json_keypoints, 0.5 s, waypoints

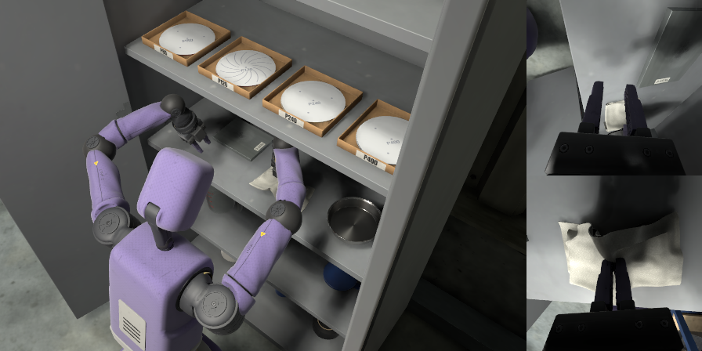R 538 5 55, 23 12 -97, 8 -99 -11, 3. L 463 253 84, 31 -19 -93, 95 -2 32, 24. Camera -225 -531 1110, 51 42 -75, 63 -78 0
{"right": {"points": [510.7, -9.8, 171.2, 537.1, 16.7, 56.6, 538.9, -6.5, 54.1]}, "left": {"points": [426.3, 276.7, 195.9, 484.1, 253.0, 91.1, 442.4, 254.0, 77.1]}}

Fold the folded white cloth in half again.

{"right": {"points": [517.1, -43.6, 188.1, 534.3, 15.9, 84.5, 536.6, -7.1, 74.7]}, "left": {"points": [426.3, 276.5, 195.9, 484.1, 252.7, 91.1, 442.5, 253.7, 77.1]}}
